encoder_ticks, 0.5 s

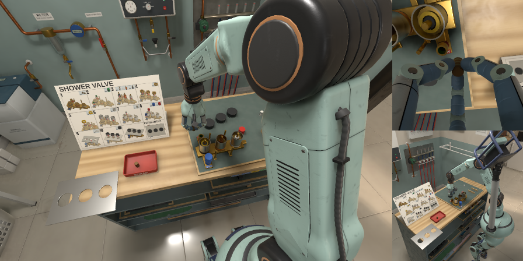R joints -8 20 103 -2 50 -38, 466 68 145, 0 0 -100, 68 73 0, 11, tips 0 -13 146, 12 7 146, -12 7 146. Torso joints 285. Base. Head -17 52. Camera 44 187 669, 59 -18 -78, -29 -96 0
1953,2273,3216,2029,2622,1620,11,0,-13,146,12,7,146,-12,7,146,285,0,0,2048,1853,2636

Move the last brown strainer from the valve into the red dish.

1757,2304,3170,2004,2647,1539,0,0,-3,141,-1,-1,138,1,0,138,285,0,0,2048,1853,2636
